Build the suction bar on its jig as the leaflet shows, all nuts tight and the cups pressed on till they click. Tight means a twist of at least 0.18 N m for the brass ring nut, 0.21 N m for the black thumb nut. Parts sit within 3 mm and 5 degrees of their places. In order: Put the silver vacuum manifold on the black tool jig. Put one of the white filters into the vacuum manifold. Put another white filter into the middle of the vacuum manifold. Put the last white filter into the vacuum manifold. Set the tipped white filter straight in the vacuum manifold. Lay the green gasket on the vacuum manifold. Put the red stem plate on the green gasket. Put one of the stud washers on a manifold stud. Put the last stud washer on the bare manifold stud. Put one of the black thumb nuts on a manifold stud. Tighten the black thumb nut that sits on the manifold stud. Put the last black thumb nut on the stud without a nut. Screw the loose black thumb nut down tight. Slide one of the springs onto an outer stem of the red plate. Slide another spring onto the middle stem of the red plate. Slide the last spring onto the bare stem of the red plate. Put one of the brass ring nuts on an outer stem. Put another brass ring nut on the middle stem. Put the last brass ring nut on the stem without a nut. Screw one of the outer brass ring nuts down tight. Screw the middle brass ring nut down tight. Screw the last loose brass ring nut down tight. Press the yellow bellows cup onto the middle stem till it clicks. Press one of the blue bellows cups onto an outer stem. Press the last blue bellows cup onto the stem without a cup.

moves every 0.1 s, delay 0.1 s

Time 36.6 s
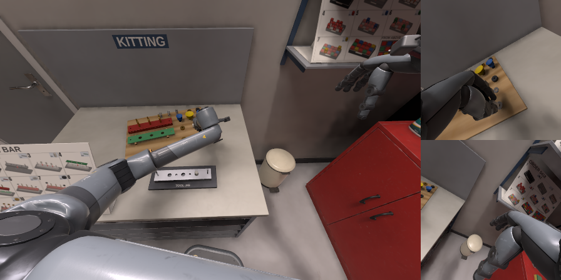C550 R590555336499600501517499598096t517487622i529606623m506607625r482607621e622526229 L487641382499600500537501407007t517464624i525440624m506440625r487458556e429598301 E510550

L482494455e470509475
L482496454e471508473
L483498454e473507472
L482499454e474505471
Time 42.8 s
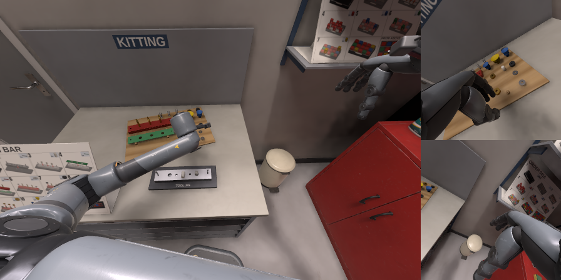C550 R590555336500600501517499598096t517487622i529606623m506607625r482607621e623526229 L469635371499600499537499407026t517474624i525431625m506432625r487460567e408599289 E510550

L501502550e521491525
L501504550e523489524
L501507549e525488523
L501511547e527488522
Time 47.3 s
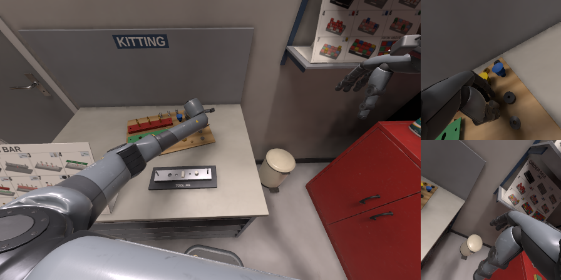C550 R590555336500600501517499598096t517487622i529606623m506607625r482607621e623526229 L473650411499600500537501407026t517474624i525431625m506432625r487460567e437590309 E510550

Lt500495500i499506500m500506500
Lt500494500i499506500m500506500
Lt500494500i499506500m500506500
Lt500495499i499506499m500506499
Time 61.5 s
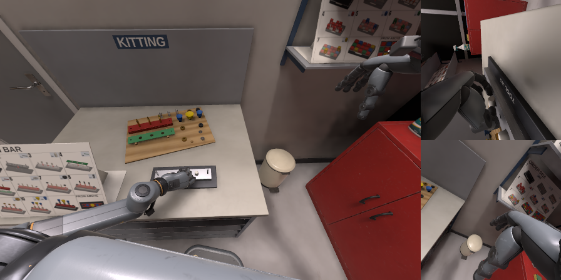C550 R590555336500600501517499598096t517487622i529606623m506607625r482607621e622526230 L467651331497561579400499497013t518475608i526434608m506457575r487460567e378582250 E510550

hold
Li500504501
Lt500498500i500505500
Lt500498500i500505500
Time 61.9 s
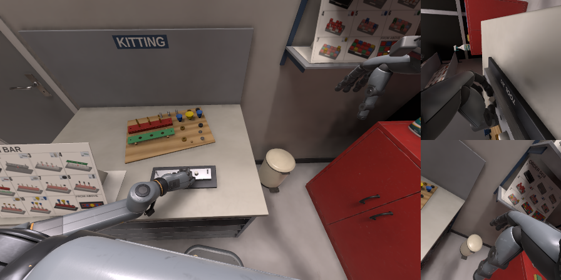C550 R590555336499600501517499598096t517487622i529606623m506607625r482607621e622526230 L467650330498561579400500497007t518470608i525437609m506457575r487460567e378582250 E510550

Li500505500
Lt500498500i500504500
Lt500501500i500501500
Lt500499499i500502499m500500498r500500498
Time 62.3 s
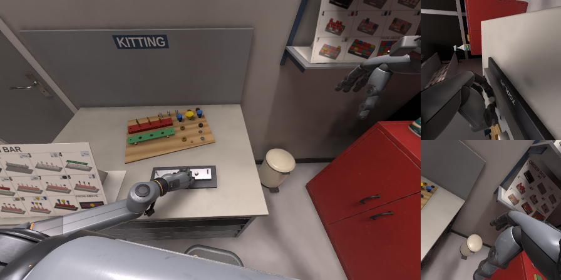C550 R590555336500600501517499598096t517487622i529606623m506607625r482607621e622526230 L468650330498561579400500497003t517469608i525441609m506457575r487460567e378582250 E510550

Lt501497498i500503498m500500497r500500497
hold
Lt501496498i500504499m500500497r500500497
Lt500496499m500500497r500500497
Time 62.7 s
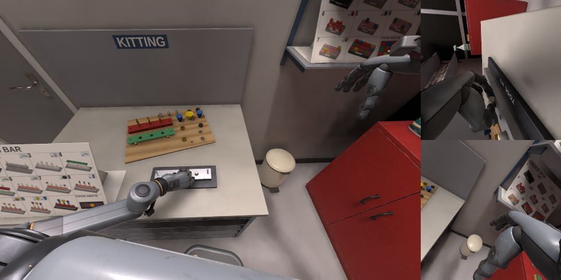C550 R590555336500600501517499598096t517487622i529606623m506607625r482607621e622526229 L467651330498561579400499497003t518468607i525441607m506457572r487460564e378582249 E510550

Lm500500497r500500497
Lm500500497r500500497
L498501500i500504499m500500497r500500497
L498495500m500500497
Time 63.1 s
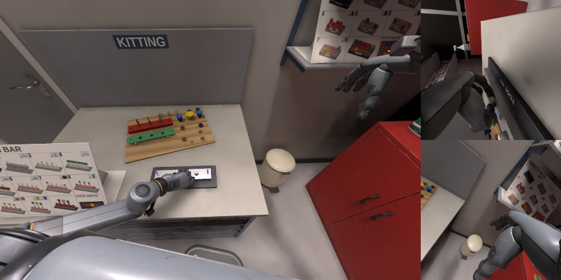C550 R590555336500600501517499598096t517487622i529606623m506607625r482607621e622526230 L467651330498561579400499497002t517468607i525441608m506456568r487460560e378582250 E510550

L499489501m500500497r500499498
L500485501t501498499i500503499m500499498
L500488500i500502500m500499500r500498500
Lm500500502r500499501
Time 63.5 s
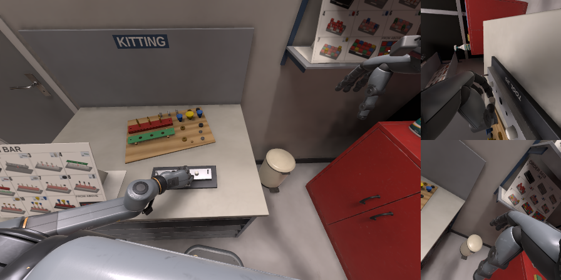C550 R590555336500600501517499598096t517487622i529606623m506607625r482607621e623526229 L467646330497561579400499497003t517468607i525442608m506456565r487459558e377578252 E510550

Lr500500502
Lm500500502
hold
hold
L501498501493501499500
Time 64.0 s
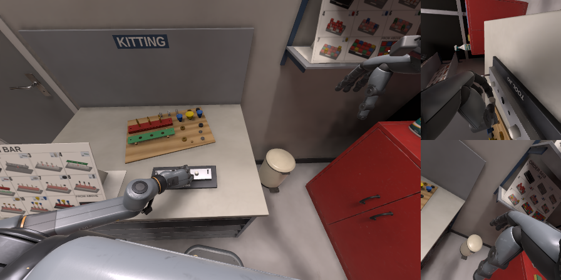C550 R590555336500600501517499598096t517487622i529606623m506607625r482607621e623526229 L467645330497561579400499497003t517468607i525441609m506456568r487459560e376577252 E510550

L501497502486501499500
L500498503483500500500
L499499503482499500500
L499498502482500500500
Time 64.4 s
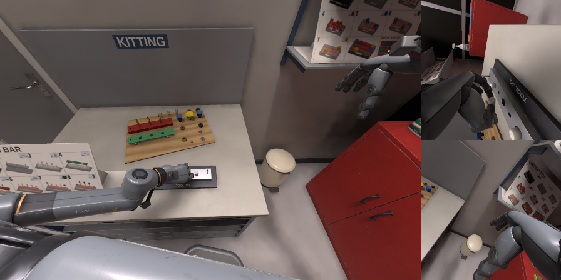C550 R590555336500600501517499598096t517487622i529606623m506607625r482607621e623526229 L467645331498575566400499498003t517468607i525441609m506456568r487459560e375568263 E510550

L499498501483500500500i500503498
L500498502483500499500t501497499i500504498
L500499502482500499500m500500499r500500499
L500499503482500500500t501496499m500500498r500499498
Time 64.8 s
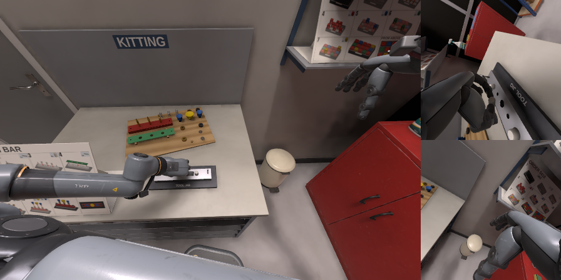C550 R590555336500600501517499598096t517487622i529606623m506607625r482607621e623526230 L467645331498590544400499498003t517468607i525442609m506456568r487459560e377555276 E510550

L500499503483499500500i499504498m500500497
L500499503484499500500t501495499i499505498r500499498
L501500501484500499500m500499498e518473527
L500500502485500500500
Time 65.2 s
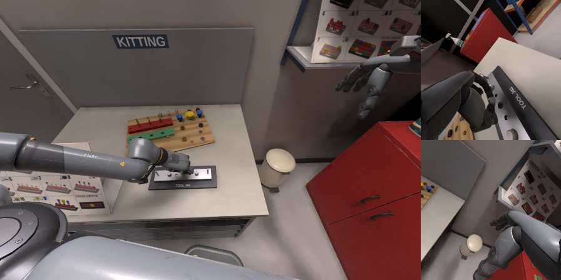C550 R590555336500600501517499598096t517487622i529606623m506607625r482607621e623526229 L467645332499598521400500497003t517468608i525442609m506456565r486457558e382543287 E510550

L499501502487500501500e518479522
L499500502488500501500
L501501501486500500500
L501501501484500500500
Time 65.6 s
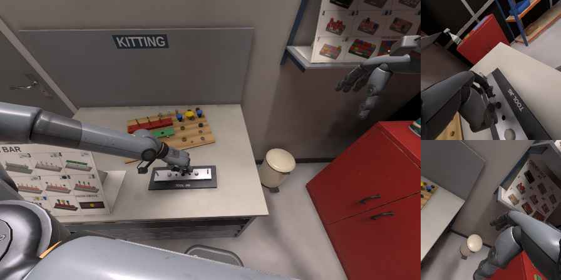C550 R590555336500600501517499598096t517487622i529606623m506607625r482607621e622526229 L466645332499600503400499497003t517468608i525442609m506455564r486457557e389535296 E510550

L501502500482500499500
L501502502482500499500t502495498
L501502502483500499500
L501502502483500500500t502497498i500503498
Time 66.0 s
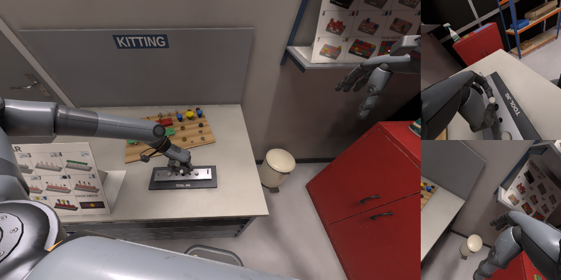C550 R590555336500600501517499598096t517487622i529606623m506607625r482607621e623526229 L467646332500597477400500497003t517468608i525442609m506455564r486457557e392541301 E510550

L500503502482500500500t501497499m500501502r500501501e514515514
L500504502483500500500m500501503r500501502
L500504502483500500500m500501503r500501503
L500504501483500500500m500500502
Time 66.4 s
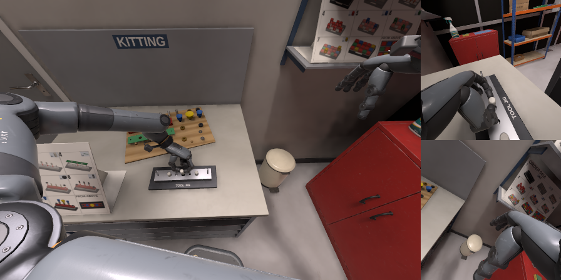C550 R590555336500600501517499598096t517487622i529606623m506607625r482607621e623526229 L467647332501588453400499497003t517469608i525442609m506456566r487458559e397548306 E510550

L500503501488500499500
hold
L500500500
hold
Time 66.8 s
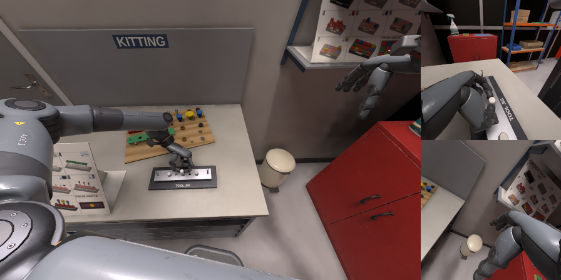C550 R590555336500600501517499598096t517487622i529606623m506607625r482607621e623526229 L467648332502581441400500497003t517469608i525442609m506456568r487459560e402554309 E510550

hold
hold
L500503500
L500505500e498509497
L499505499e496509496
